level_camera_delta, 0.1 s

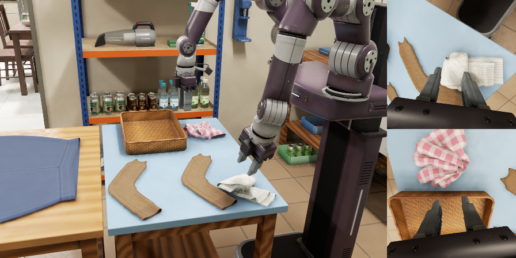R -18 467 1294, 0 100 0, 42 0 -91, 39. L 173 510 927, -14 90 40, 54 41 -74, 40. Base. Camera 1398, 1 40 92, 100 -3 0

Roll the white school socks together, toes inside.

R500500500500500500500 L485500520478519481511 B500500500
